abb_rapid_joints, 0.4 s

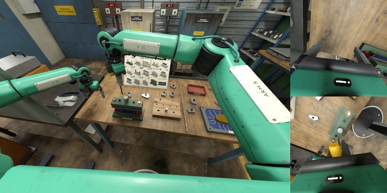R joints 104 -5 -90 74 -76 93 -45, 548 164 294, -1 0 -100, -83 -56 1, 19. L joints 88 60 -95 95 -92 83 -141, 603 391 115, 0 -1 -100, 7 -100 1, 110. Torso joints 685. Base. Head 3 46. Camera 137 7 617, 69 3 -72, 5 -100 0
T_ROB_R: MoveAbsJ [104.2,-4.6,-90.1,74.1,-75.7,92.5,-45.2], vmax, fine, tool0;
T_ROB_R: g_MoveTo 18.6;
T_ROB_L: MoveAbsJ [87.6,59.9,-95.3,95.1,-91.6,82.6,-140.5], vmax, fine, tool0;
T_ROB_L: g_MoveTo 110.0;
Set_torso [685.0];
Set_base [0.0,0.0,0.0];
Set_head [2.9,45.7];

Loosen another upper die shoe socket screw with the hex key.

T_ROB_R: MoveAbsJ [107.5,-2.2,-94.1,77.3,-71.7,89.2,4.0], vmax, fine, tool0;
T_ROB_R: g_MoveTo 11.3;
Set_base [0.0,0.1,0.0];
Set_head [3.0,45.7];
